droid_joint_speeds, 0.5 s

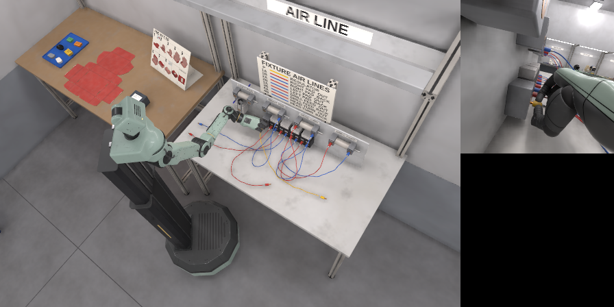R joints -61 31 51 -69 -81 122, 583 450 47, 61 5 -79, 63 -65 44, 0, tips 19 43 128, 25 67 131, 8 54 77, -13 51 68. Torso joints 745. Base. Camera 608 -827 1925, -12 50 -86, 99 -2 -15

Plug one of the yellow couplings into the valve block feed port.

[0.00, 0.04, -0.06, 0.00, 0.01, 0.02, 1.00, 0.000, 0.000, 0.000, 0.000, 0.000, 0.000, 0.000, 0.000, 0.000, 0.000, 0.002, -0.002, 0.000, 0.000, 0.000, 0.000]
